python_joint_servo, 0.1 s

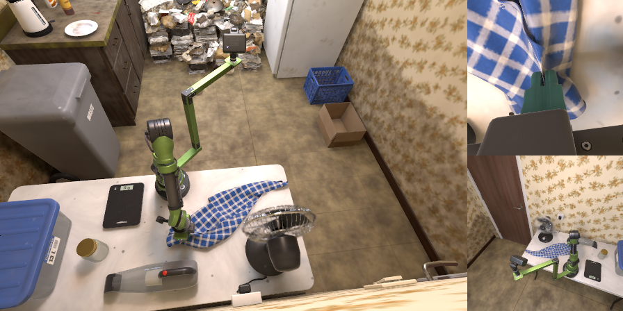R joints -14 11 -46 135 2 44 -89, 242 -136 810, 0 0 -100, 58 -81 0, 3. Camera 534 -223 1819, -32 44 -84, 78 62 3
arm.servo_j([-0.248, 0.193, -0.809, 2.362, 0.031, 0.768, -1.556])
arm.gripper.move(0.003)

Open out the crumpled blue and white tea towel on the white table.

arm.servo_j([-0.345, 0.089, -0.839, 2.349, -0.152, 0.903, -1.408])
arm.gripper.move(0.000)
